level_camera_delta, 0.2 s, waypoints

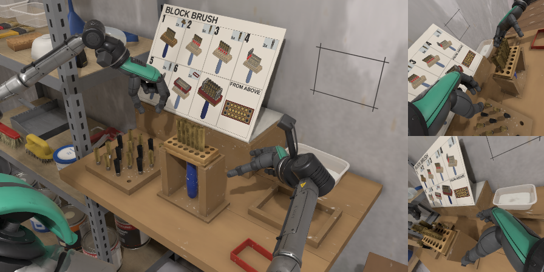R 86 545 756, -79 47 39, 52 17 84, 96, tips 15 -12 123, 21 106 124, 4 106 125, -12 107 122, -28 104 102. L -141 484 916, 3 100 -1, -98 3 -20, 25, tips 14 -27 124, 24 -67 125, 6 -67 125, -10 -40 66, -21 -39 59. Base. Camera 692, -1 53 85, 100 1 0

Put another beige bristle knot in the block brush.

R500500500t500500500i500500500m500500500r500500500l500500500 L493529506500488501501t500500500i500500500m500500500r500500499l500500500 B500501500
